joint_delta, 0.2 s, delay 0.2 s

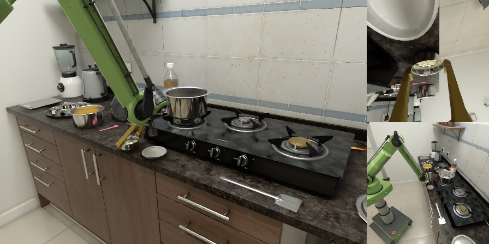R joints -45 48 153 40 90 89, 415 600 38, -46 46 -76, -71 -71 0, 85. Torso joints 330. Camera 515 -379 472, 12 93 -35, 99 -14 -3

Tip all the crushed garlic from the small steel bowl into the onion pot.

R502440433494503499482
